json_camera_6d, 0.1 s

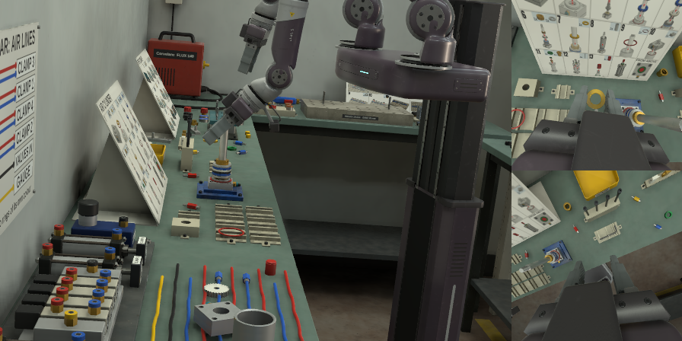R -28 -289 2261, -34 91 26, 19 -21 96, 50. L -110 -83 1944, -74 64 18, 5 -21 98, 34. Base. Camera 543, 9 -97 -22
{"right": {"position": [-0.028, -0.289, 2.261], "rotation": [-0.924, -0.371, 0.098, 0.185, -0.208, 0.960], "gripper": 0.050}, "left": {"position": [-0.110, -0.083, 1.944], "rotation": [-0.666, -0.735, -0.128, 0.048, -0.213, 0.976], "gripper": 0.034}, "base": [0.000, 0.000, 0.000]}

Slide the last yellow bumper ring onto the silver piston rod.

{"right": {"position": [-0.027, -0.289, 2.261], "rotation": [-0.923, -0.372, 0.098, 0.185, -0.208, 0.960], "gripper": 0.050}, "left": {"position": [-0.101, -0.125, 1.970], "rotation": [-0.659, -0.750, -0.063, 0.147, -0.211, 0.966], "gripper": 0.000}, "base": [0.000, 0.000, 0.000]}
